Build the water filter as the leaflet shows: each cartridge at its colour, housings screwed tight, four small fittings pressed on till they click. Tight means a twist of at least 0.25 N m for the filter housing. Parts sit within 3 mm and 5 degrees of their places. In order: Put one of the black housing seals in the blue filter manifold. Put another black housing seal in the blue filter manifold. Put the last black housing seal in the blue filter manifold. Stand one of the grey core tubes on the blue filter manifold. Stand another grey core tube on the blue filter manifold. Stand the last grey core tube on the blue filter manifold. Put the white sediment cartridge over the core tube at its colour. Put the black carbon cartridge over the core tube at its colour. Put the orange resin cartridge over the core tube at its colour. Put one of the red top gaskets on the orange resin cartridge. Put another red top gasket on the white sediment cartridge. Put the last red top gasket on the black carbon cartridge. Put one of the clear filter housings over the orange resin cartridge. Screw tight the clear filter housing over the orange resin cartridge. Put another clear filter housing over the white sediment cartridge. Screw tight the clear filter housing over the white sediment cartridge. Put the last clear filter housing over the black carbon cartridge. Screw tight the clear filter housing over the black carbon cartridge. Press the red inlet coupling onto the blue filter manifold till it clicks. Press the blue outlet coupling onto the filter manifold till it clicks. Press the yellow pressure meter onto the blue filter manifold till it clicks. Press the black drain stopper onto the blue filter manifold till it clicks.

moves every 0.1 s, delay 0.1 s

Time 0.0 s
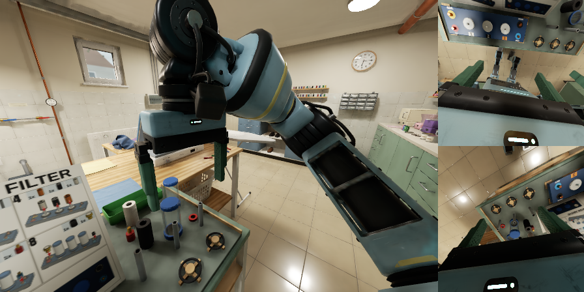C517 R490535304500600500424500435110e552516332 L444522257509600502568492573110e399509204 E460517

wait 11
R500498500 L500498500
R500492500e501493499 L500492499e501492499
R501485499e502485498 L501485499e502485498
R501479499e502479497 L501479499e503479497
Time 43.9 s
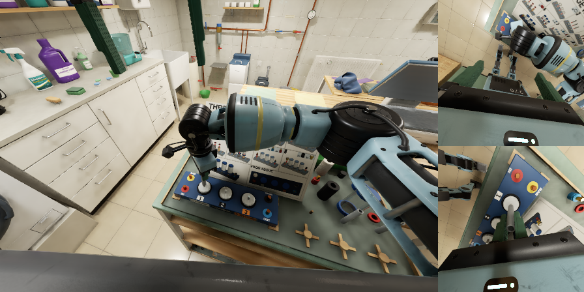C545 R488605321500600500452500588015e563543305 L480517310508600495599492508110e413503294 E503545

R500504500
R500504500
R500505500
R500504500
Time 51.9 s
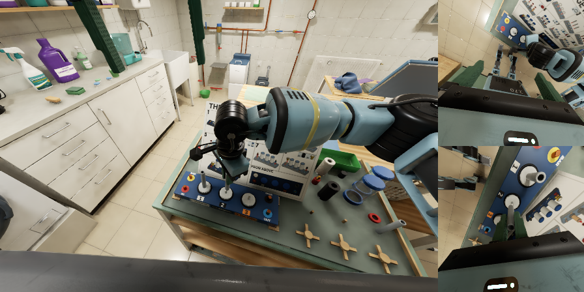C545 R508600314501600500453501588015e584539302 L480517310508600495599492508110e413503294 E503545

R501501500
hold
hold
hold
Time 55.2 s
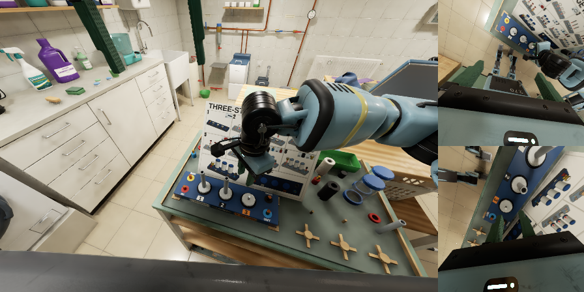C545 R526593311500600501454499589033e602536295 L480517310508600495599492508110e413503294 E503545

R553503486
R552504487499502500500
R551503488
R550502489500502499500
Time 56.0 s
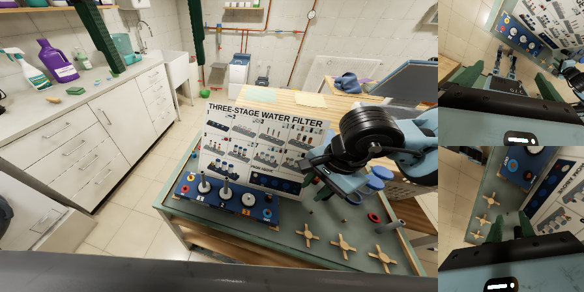C545 R571595301500600501458499591033e638540261 L480517310508600495599492508110e413503294 E503545

R551503489499502499500
R550504489
R550504488500501500500
R551504488500502500500
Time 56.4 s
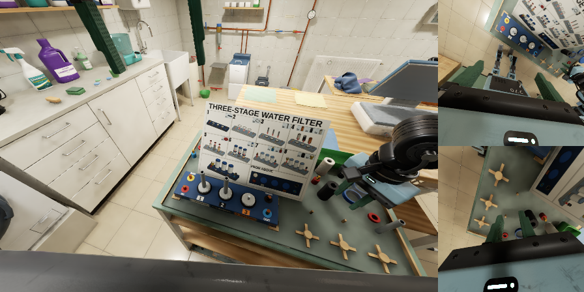C545 R590596297500600500460500592033e645542246 L480517310508600495599492508110e413503294 E503545

R552504487
R551504488500502499500
R550506489
R549509488500501500500
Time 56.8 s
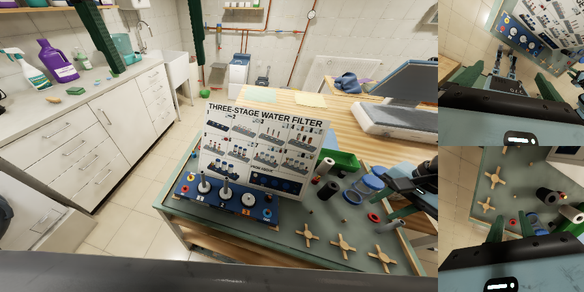C545 R615599291500600500462500593033e648545222 L480517310508600495599492508110e413503294 E503545

R546511488500501500500e499504471
R532514492e500504482
R517515497500501499500e500503493
R507510500
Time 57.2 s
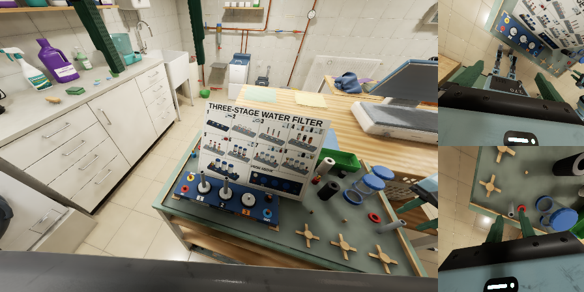C545 R629603288500600500463500593033e648546213 L480516310508600495599492508110e413503294 E503545

R502506500
R500502500
hold
hold
hold
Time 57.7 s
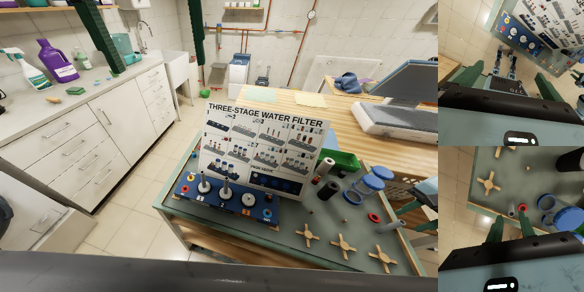C545 R630606288500600500464500593033e648546213 L480517310508600495599492508110e413503294 E503545

R500508501
R500517502
R500525501
R499528500
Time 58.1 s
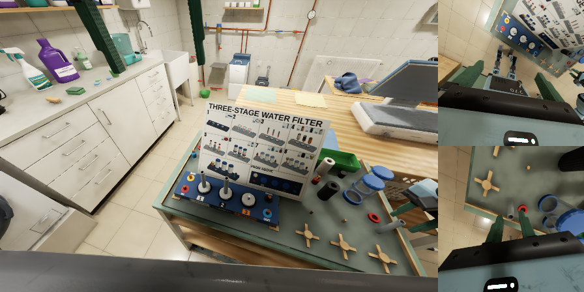C545 R630610288500600500464500593033e648546214 L480517310508600495599492508110e413503294 E503545

R499522499
R499513499500500500476
R500506500
R500503500
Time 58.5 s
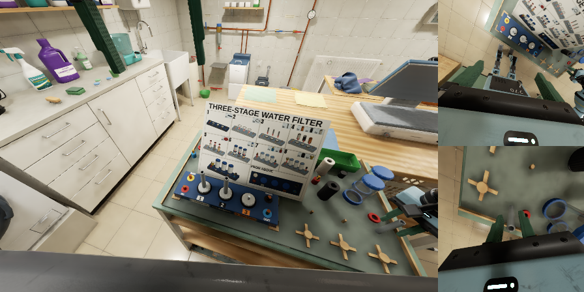C545 R630619288500600500464500593024e648546215 L480517310508600495599492508110e413503294 E503545

hold
R500501500
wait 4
R500490500
R500480500
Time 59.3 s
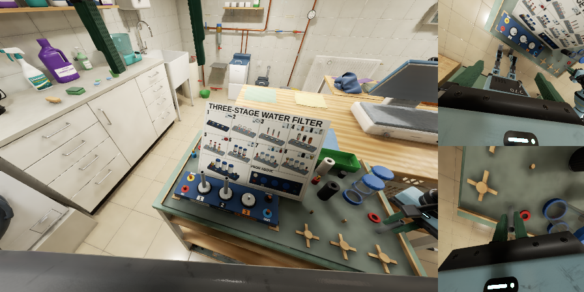C545 R630619288501600500464500593015e648546215 L480517310508600495599492508110e413503294 E503545

R498477501
R493481502
R484485505
R474487507
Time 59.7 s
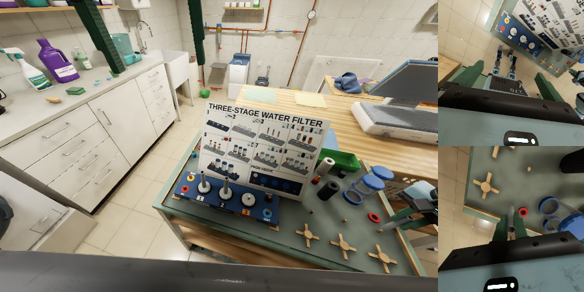C545 R628610288500600500464500593015e648546214 L480517310508600495599492508110e413503294 E503545

R461489508
R452490509
R449493510
R449495512
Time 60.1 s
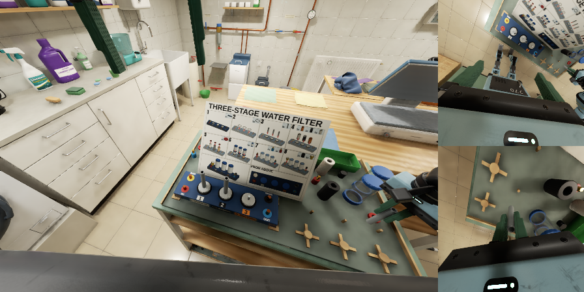C545 R613605291501600500464500593015e648545223 L480517310508600495599492508110e413503294 E503545

R449496512500500501500e494495545
R449495511
R449493510
R447493509
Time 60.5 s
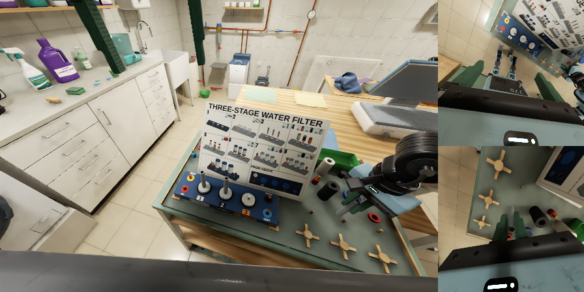C545 R591603296501600500464500593015e646543242 L480517310508600495599493508110e413503294 E503545

R448492511
R448492513e473491552
R447494512e467491552
R445495510e465493549
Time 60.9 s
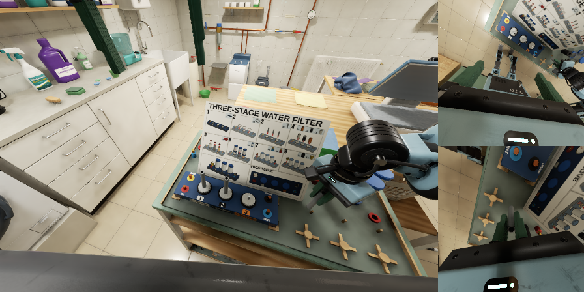C545 R568600300500600500464500593015e636541264 L480517310508600495599492508110e413503294 E503545

R445495510e461495546
R447493511e459494541
R449494513e457495537
R453498513e458498531
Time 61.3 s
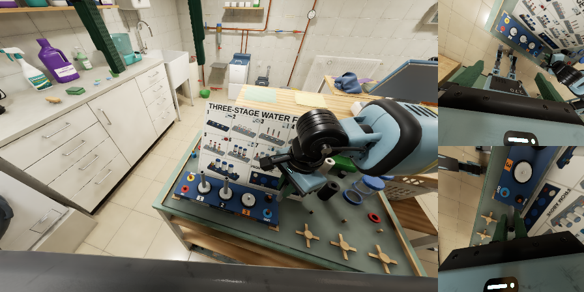C545 R545597305500600500464500593015e619538284 L480517310508600495599492508110e413503294 E503545

R463502510
R474505507
R485510503
R493513502
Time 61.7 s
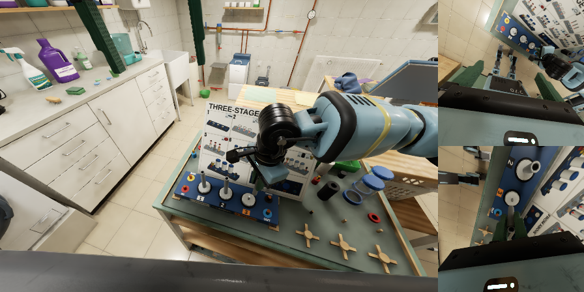C545 R529598309500600500464500593015e604538295 L480517310508600495599492508110e413503294 E503545

R498510501
R500505500
hold
hold
